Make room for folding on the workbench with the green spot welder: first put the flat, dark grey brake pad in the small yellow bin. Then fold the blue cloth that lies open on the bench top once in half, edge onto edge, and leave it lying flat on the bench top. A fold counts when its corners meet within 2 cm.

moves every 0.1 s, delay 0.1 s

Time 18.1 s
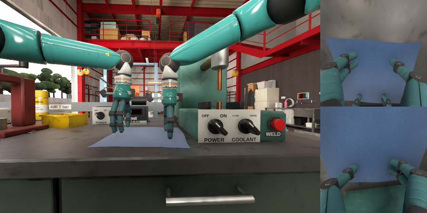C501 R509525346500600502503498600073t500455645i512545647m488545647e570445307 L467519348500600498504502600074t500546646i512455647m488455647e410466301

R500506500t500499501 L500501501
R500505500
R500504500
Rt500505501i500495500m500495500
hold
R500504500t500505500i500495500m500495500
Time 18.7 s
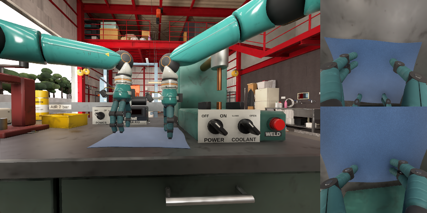C501 R509525346500600502503498600071t500455645i512543647m488543646e570445307 L467519348500600498504502600074t500546646i512455647m488455647e410466301

Rt500505500i500495500m500495500
Rt500505500i500495500m500495500
R500503500t500505500
Rt500509500i500494500m500494500
Rt500518497i500487498m500487498
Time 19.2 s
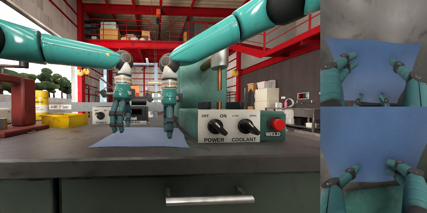C501 R509525346500600502503498600058t500461645i512536647m488536646e570445307 L467519348500600498504502600074t500546646i512455647m488455647e410466301

R501504501t500525494i500481496m500481496
Rt500523494i500482496m500481496
Rt500517495i500484497m500484497
R500502499t500508499i500490499m500490499
R500502500t500501502i500495501m500496501
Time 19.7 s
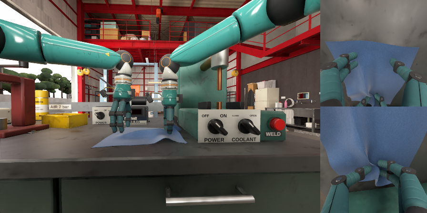C501 R509526346500600502503498600009t500488640i512515643m488513642e570445307 L467519348500600498504502600074t500546646i512455647m488455647e410466301

R500503500t500498503i500498501m500501502
R500504500t500497503i500500501m500503502
Rt500496503i500500502m500503502
Rt500495503i500501502
Rt500494503m500503502
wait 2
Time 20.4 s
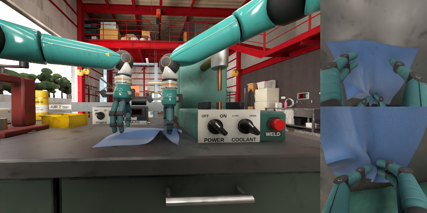C501 R509525346500600503503497600011t500486642i512514645m488514645e570445307 L467519348500600498504502600074t500546646i512455647m488455647e410466301

Rt500500501i500498500m500499500
R500504499t500507498i500493498m500493498
R500503499t500514494i500487495m500488495
Rt500515494i500486495m500487496
Rm500489496
Rt500512495m500490497
Ri500490497m500489497
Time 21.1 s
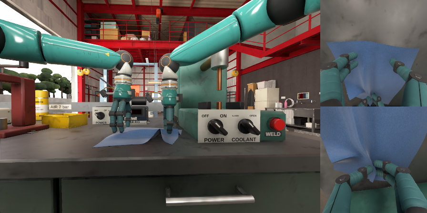C501 R509525346500600502503498600000t500491642i512507644m488509644e570445307 L467519348500600498504502600074t500546646i512455647m488455647e410466301

R500503501t500513494
Ri500490496m500489496
Rt500514494i500490496m500489496 L501503500
L502509500
Rt500515493 L503514501
Ri500489495m500488495 L502515501
L501513500
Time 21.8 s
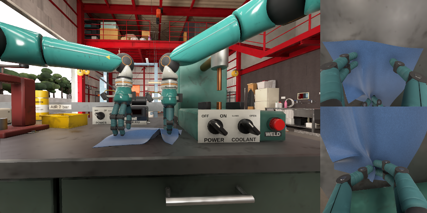C501 R509525346500600502503498600000t500491642i512507644m488509644e570445307 L468523348500600498504502600074t500546646i512455647m488455647e411469301

L500511500
L500509500
L500507500
L500506500
L500505500
L500504500t500495500i500505500m500505500
hold
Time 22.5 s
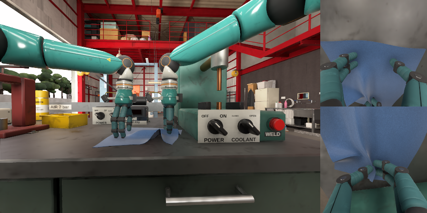C501 R509525346500600502503497600000t500491642i512507644m488509644e570445307 L468524348499600499504501600073t500546645i512455646m488455647e411469301

Lt500495500i500505500m500505500
Lt500495500i500505500m500505500
Lt500495500i500505500m500505500
Lt500495500i500505500m500505500
L499505500t500495500
Lt500486498i500510499m500511499
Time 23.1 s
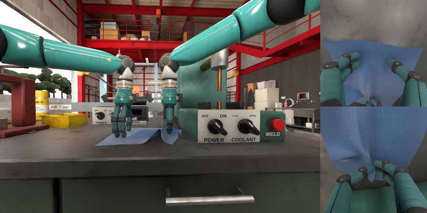C501 R509525346500600502503497600000t500491642i512507644m488509644e570445307 L468524348500600499504501600061t500540645i512462646m488462646e411469301

Lt500478495i500517497m500517497
Lt500480496i500516498m500516498
Lt500482495i500516497m500517497
Lt500487497i500513498m500514498
Lt500493499i500509499m500509499
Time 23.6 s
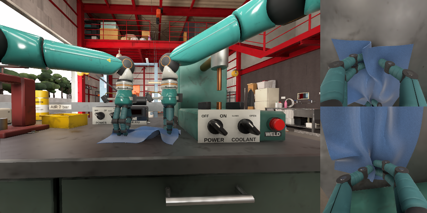C501 R509525346500600502503498600000t500491642i512507644m488509644e570445307 L468524348500600498504502600016t500515640i512482643m488481643e411469301

L500503501t500500502i500503501m500503501
L500503501t500504504i500499503
L500504501t500505504i500498503m500498503
Lt500505503i500497502
Li500497502
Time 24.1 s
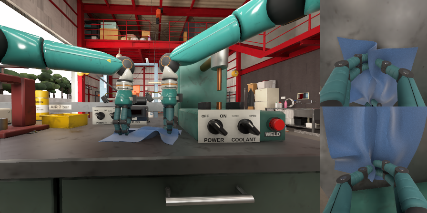C501 R509525346500600503503497600000t500491642i512507644m488509644e570445307 L468524348500600499504501600009t500512642i512487644m488486644e411469301

Lt500504503
Lt500505503i500497502m500497502
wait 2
L499506500
Lt500500501i500501501m500501501
L499504500t500493497i500506498m500507498
Lt500485494i500512496m500513496
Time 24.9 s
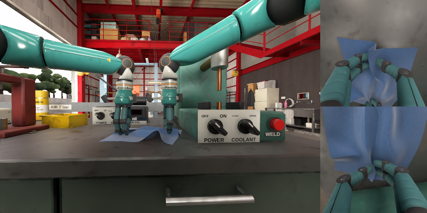C501 R509525346500600503503497600000t500491642i512507644m488509644e570445307 L468524348500600499504501600008t500512643i512487645m488487645e411469301

L499503501t500484493i500514495m500514495
hold
L500502500t500487494i500511496m500511496
Lt500486494i500511496
hold
Lt500486493i500512495m500511495
Li500512495
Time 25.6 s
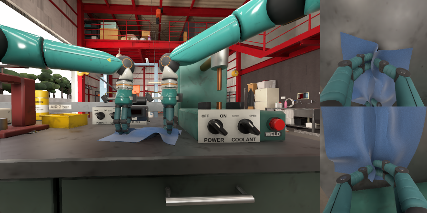C501 R509525346500600502503498600000t500491642i512507644m488509644e570445307 L468524348500600499504501600000t500508642i512491644m488492644e411469301

Lt500493496i500506497m500505497
Lt500508501i500492501m500491501
Lt500520503i500481502m500481502
Lt500523503i500479502m500479502
Lt500522503i500480502m500481502
Lt500517502i500485501m500486501
Lt500513502i500489501m500491501
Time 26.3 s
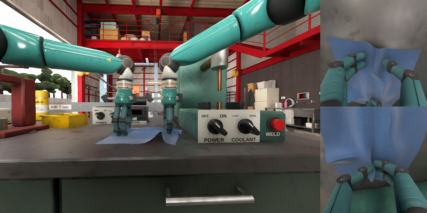C501 R509525346500600503503497600000t500491642i512507644m488509644e570445307 L468524348500600499504501600044t500530645i512470646m488469646e411469301

Lt500507501i500495500m500496500
Lt500493499i500507499m500507499
Lt500482496i500515497m500515497
Lt500474493i500521496m500520496
hold
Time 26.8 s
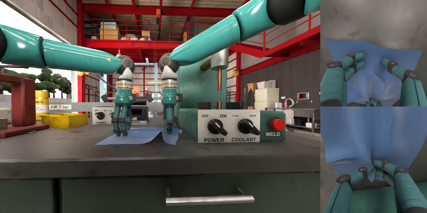C501 R509525346500600502503498600000t500491642i512507644m488509644e570445307 L468524348500600499504501600025t500520642i512477644m488478644e411469301

Lt500491498i500509499m500508499
L500499501t500501503i500501502m500502501
L500496501t500505504i500498503m500499502
L500495500t500505504
hold
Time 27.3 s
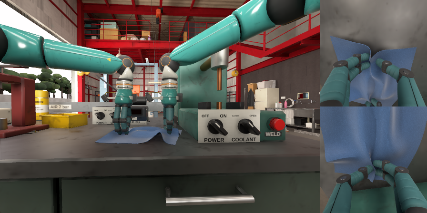C501 R509525346500600502503498600000t500491642i512507644m488509644e570445307 L468523348500600498504502600015t500515643i512483645m488483645e411468301

Lm500500501
Lt500501501m500500501
Lt500501501i500499501
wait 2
L500501501
Li500501500
L500501501
Lt500507500i500494500m500493500
Lt500512500i500489500m500488500
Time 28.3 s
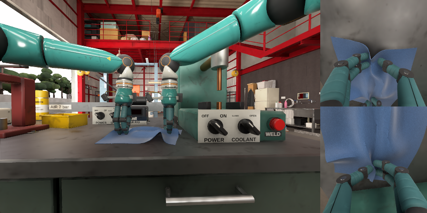C501 R509525346500600502503498600000t500491642i512507644m488509644e570445307 L468523348500600498504502600018t500518645i512483646m488483646e411468301

Li500489500
Lt500507500
hold
R500500501
hold
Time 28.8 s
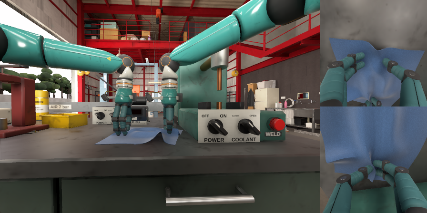C501 R509525346500600502503498600000t500491642i512507644m488508644e570444307 L468523348500600498504502600042t500530645i512471647m488471646e411468301

hold
R500502500
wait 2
L500500501t500504500i500497500m500496500
L502499504500505500500
L504497507500510500500t500503500i500497500
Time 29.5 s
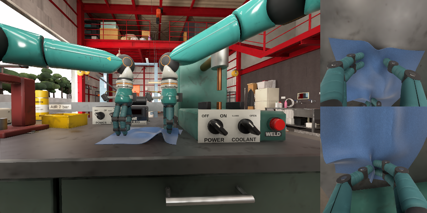C501 R509524346500600502503498600000t500491642i512507644m488508644e570444307 L468523349500600498507502600047t500533645i512469647m488469646e412468302

L505498507500510500500
L504501506500509500500
L502504504
L501505501
L500504500
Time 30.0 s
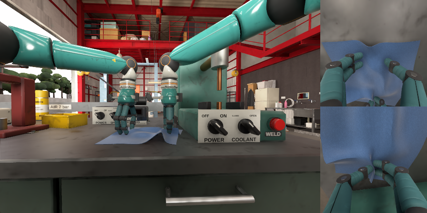C501 R509524346500600502503498600000t500491642i512507644m488508644e570444307 L470523351499600498519502598049t500533645i512468647m488468646e415469303

L500503500
L500503500
Lt500497500i500503500m500503500
Lt500489500i500512500m500511500
Lt500488500
Lt500496500i500503500m500502500
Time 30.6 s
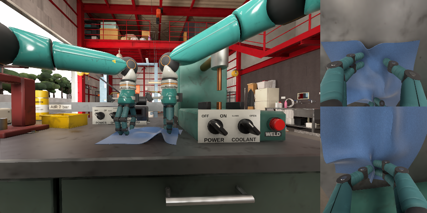C501 R509524346500600503503497600000t500491642i512507644m488508644e570444307 L470524351499600498519502598033t500526645i512475646m488475646e415469303

Lt500488496i500509498m500509498
Lt500480492i500515495m500516495
L499503500t500479492i500517495m500518495
Lt500485494i500513496m500513496
L500501500t500491497i500509498m500510498
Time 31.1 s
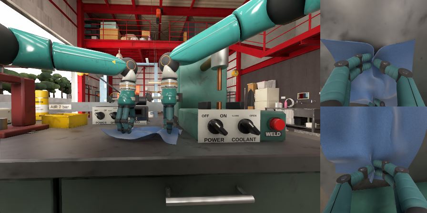C501 R509524346500600502503498600000t500491642i512507644m488508644e570444307 L470524351499600498519502598000t500507639i512490642m488489643e414469303

L501501500t500492498i500508499m500509498
L500502500t500491497i500508498
L500503500t500490496i500509497m500510497
Lt500489495i500510496m500511496
hold
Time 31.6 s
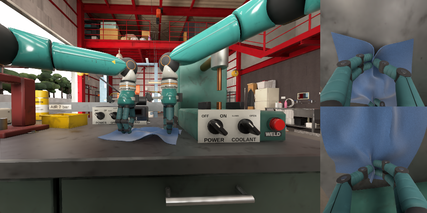C501 R509524346500600503503497600000t500491642i512507644m488508644e570444307 L470524351499600499519502598000t500507641i512491643m488490644e414469303

hold
R500493503503500500500 L499496503503500500500t500488495m500511496
R501484506506500500500 L499487505506499499500
R501474509509500500500 L499476507509497498500i500511496m500512495
R501469510511500500500m500488495 L498469509511497499500t500488494
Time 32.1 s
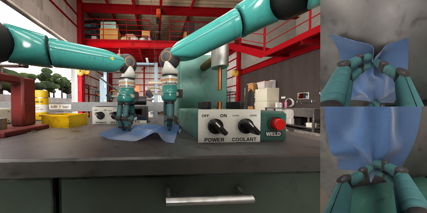C501 R509518348500599511503489599000t500492642i512506644m488508644e571440305 L469519353501600507517493598000t500506642i512491644m488490644e412467301

R501468513511500499500i500489495e502481491 L498467511513497499500t500487494i500512495m500513495
R502470517512500499500e500482491 L498470514513496498500i500512495
R502474521513500500500t500515492e500486493 L499474518514496498500
R502478524513500500500 L499477521516496498500t500486493i500513495m500514495
R502480528514500499500t500515493 L500479524517496498500m500514494
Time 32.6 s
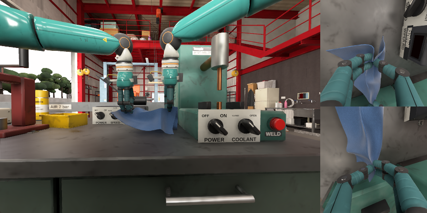C501 R510502359501594534503466594000t500492642i512506644m488507644e572432301 L469503363502594533509467594000t500506642i512491645m488490645e409460299

R501485527514500499500m500488495 L499484524515495498500
R501494518511501500500 L500495514511496499500t500485492i500514494m500514494
R501505507508500500500t500515492i500488495m500487495 L500508501507498499500
R500514491 L499515487
R499517478e504496497 L498518476501500500500
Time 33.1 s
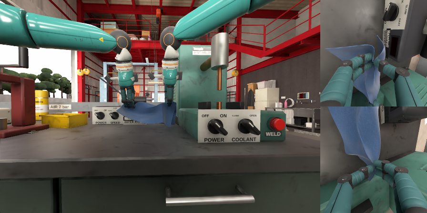C501 R510501366502587549503450587000t500493643i512506645m488507645e572432300 L468502367502587549504451587000t500507643i512492645m488491645e405461298

R499517471i500487494m500487494e504493495 L498517471
R499517469t500516492 L499517469
R499519471 L499518471m500514494
R499520473 L499520474
R499522475 L499522475
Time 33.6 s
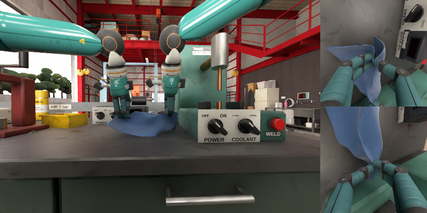C501 R510511350502587550503450587000t500493643i512506645m488507645e574430299 L468512351502586550504450586000t500507643i512492645m488491645e398465294

R499521477 L499521476t500484492e492504495
R499518479 L499518479
R500515482 L499514483
R500513484 L499512485m500515493
R500510487e495499500 L500509487i500514493
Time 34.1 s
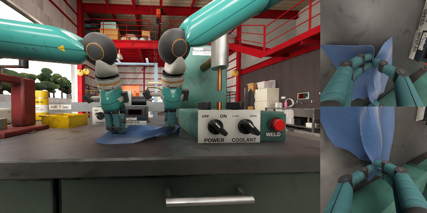C501 R510521339502587550503450587000t500493643i512507645m488507645e573432300 L467521340502587550504450586000t500507643i512492646m488491645e394468291

R500506493e496497499 L500505493
Rm500487494e498500500 L499502498
Rt500516491
hold
R500500500m500487494
hold
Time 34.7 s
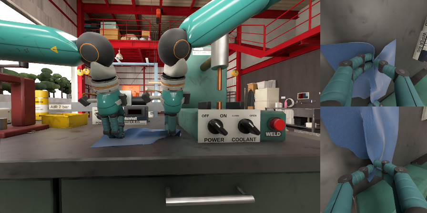C501 R509522337502587549503451587000t500493643i512507645m488507645e572431300 L467522338502587550504450587000t500507643i512492646m488491645e394468291

R500497502 L500497502
R500490506 L501490506
R500482510 L501482511
R501475513 L501475514
R501472516 L501472516
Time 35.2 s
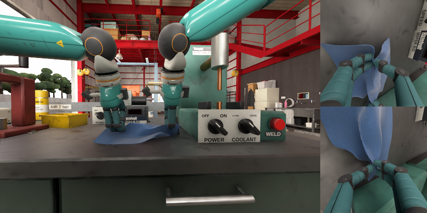C501 R510515341502587549503451587000t500493643i512506645m488507645e574429298 L468515343502587550504450587000t500507643i512492646m488491645e395465292

R501472518 L501472518
R500474521 L501474522
R501477525e499495497 L501477525e510488504
R501481528 L501481528
R501486530 L501485531501500500500
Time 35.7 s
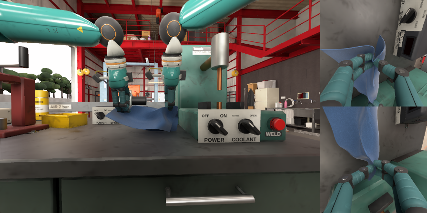C501 R510501354502587549503451587000t500493643i512506645m488507645e575427297 L468502355502587549504451587000t500507643i512492646m488491645e400459294

R501491532 L501489532
R501492532501500500500 L502491532
R501493527 L501493528
R501494521 L500495521
R500497513e494500501 L500496512
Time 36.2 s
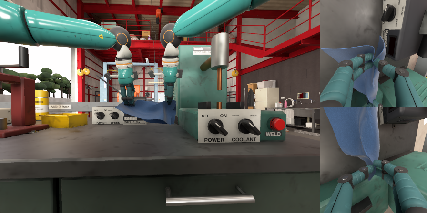C501 R511497369502587550503450587000t500493643i512506645m488507645e571431300 L468497371502587549504451587000t500507643i512492646m488491645e408459298

R500499505e497499500 L501498505
Re501499499
R501500500
hold
hold
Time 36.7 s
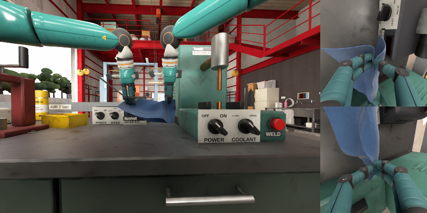C501 R511497371502587550503450587000t500493643i512506645m488507645e570431300 L469497372502587550504450587000t500507643i512492646m488491645e409459299

hold
hold
hold
hold
hold
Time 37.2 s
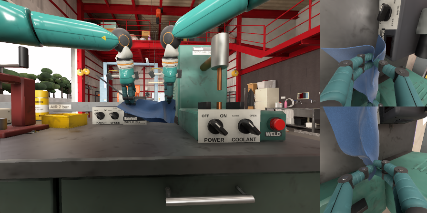C501 R511497371502587550503450587000t500493643i512506645m488507645e570431300 L469497372502587550504450587000t500507643i512492646m488491645e409459299

hold
hold
L499500500500500499500
L497500500500500497500
L495500500500500495500
L494500500500500494500
